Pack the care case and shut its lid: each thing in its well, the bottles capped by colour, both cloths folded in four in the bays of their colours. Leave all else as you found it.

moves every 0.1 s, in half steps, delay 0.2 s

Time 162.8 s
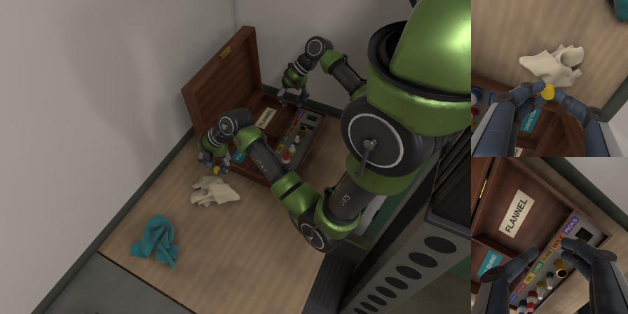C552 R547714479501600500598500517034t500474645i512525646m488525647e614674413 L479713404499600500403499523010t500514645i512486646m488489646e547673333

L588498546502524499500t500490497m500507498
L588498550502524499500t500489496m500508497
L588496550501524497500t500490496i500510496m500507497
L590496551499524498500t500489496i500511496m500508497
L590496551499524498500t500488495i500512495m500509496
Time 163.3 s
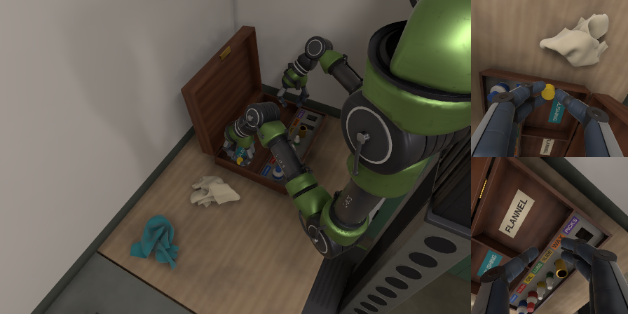C552 R547714479501600500598500517034t500474645i512525646m488525647e614674413 L496713412499600500408499540010t500515645i512486646m488489646e551674329

L591496548500524500500
L591496548502524499500t500486494i500513495m500510496
L592498546501522497500
L591500544500522496500t500489496i500511496m500508497
L592502541501520493500t500487495i500513495m500509496
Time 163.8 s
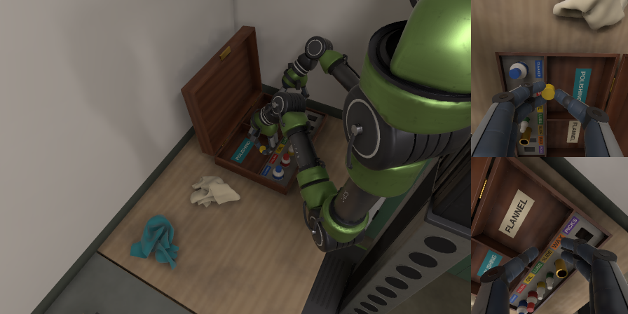C552 R547714479501600500598500517034t500474645i512525646m488525647e614674413 L518712425499600500418499558010t500515645i512486646m488490646e552674332

L591504539500518491500t500491497i500510496m500506498
L585508536500516491500
L571512530499512494500
L553516521500508496500t500490496m500507497
L537518511
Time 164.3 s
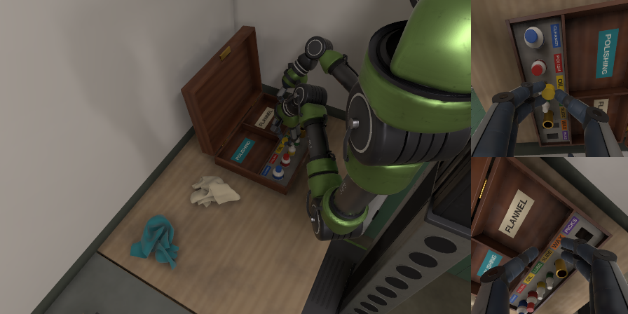C552 R547714479501600500598500517034t500474645i512525646m488525647e614674413 L537713434503600499427503569010t500515645i512486646m488489646e553673337

L520514504
hold
hold
hold
hold
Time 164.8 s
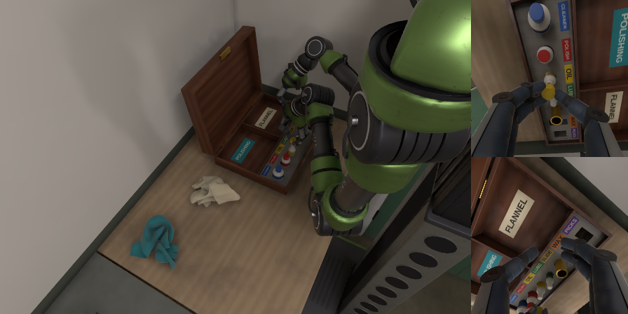C552 R547714479500600500598500517034t500474645i512525646m488525647e614674413 L544716436505600499429504570010t500515645i512486646m488489646e553673339

L502502499
L502504499
L504506498
L502506499
L502506499
L501506497
L501506497
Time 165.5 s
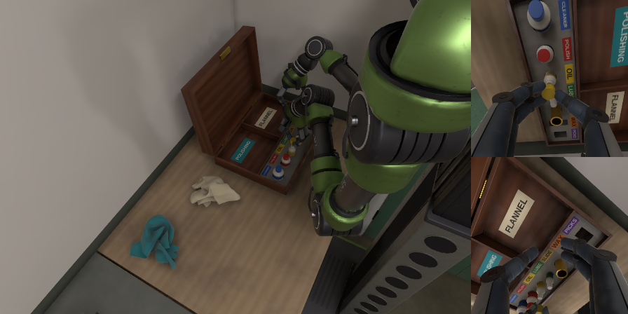C552 R547714479500600500598500517034t500474645i512525646m488525647e614674413 L544717436505600499429504570010t500515645i512486646m488489646e553673339

L501508497
L501508497
L501506497
L501506497
L501506497
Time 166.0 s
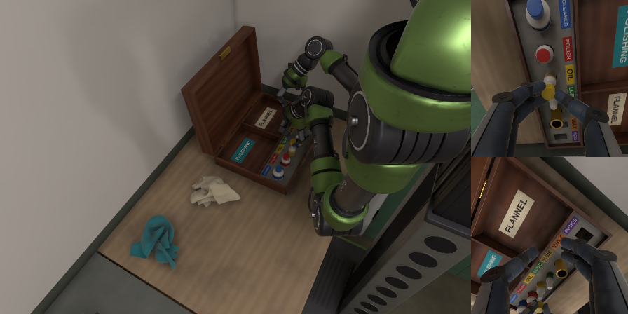C552 R547714479500600500598500517034t500474645i512525646m488525647e614674413 L544719436505600499429504570010t500515645i512486646m488489646e553673339

L501506497
L501506497
L501506497
L501508497
L501506497
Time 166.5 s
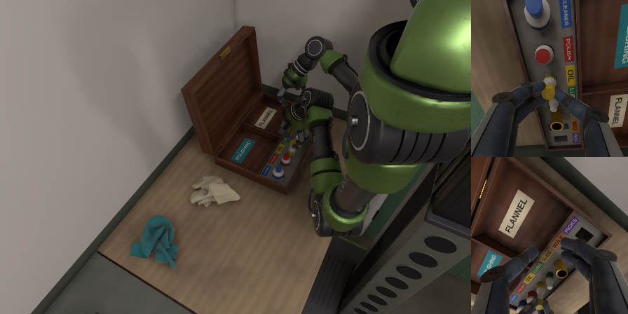C552 R547714479500600500598500517034t500474645i512525646m488525647e614674413 L544720436505600499429504570010t500515645i512486646m488489646e553673338

L501506497
L501506497m500506498
L499508498
L500508500
L502506499
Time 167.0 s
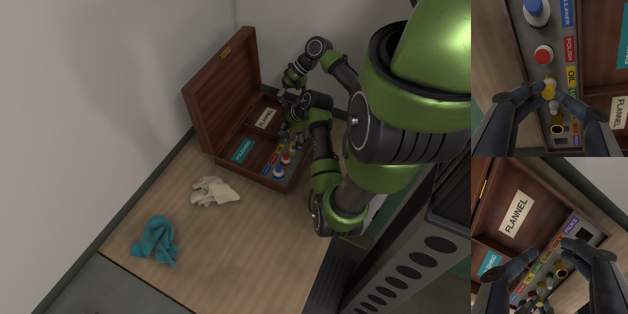C552 R547714479500600500598500517034t500474645i512525646m488525647e614674413 L544722436505600499429504570010t500515645i512486646m488489646e553673338

L501506497
L501506497
L501508497
L501506497
hold
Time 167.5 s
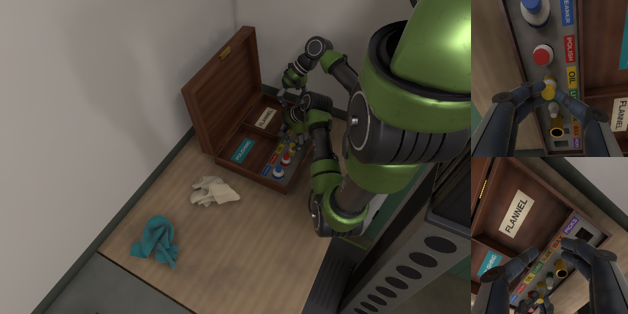C552 R547714479500600500598500517034t500474645i512525646m488525647e614674413 L544724436505600499429504570010t500515645i512486646m488489646e553673338

L501498497t500490496i500512495m500508497
Lt500488496i500513495m500509497
hold
hold
L501500497t500488495
hold
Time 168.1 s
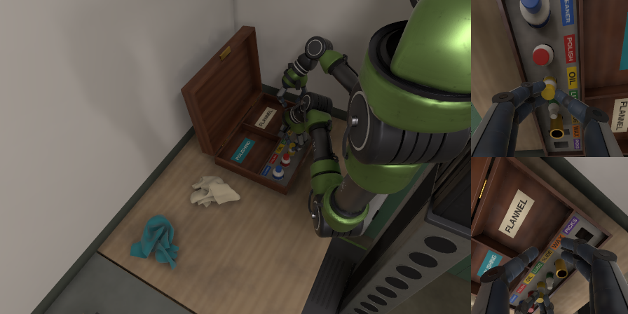C552 R547715479501600500598500517034t500474645i512525646m488525647e614674413 L544724436505600499429504570010t500515645i512486646m488490646e553673338

hold
L501504497t500486494i500515494m500510496
L501508497
L501512497
L501514497t500484493i500517493m500512495
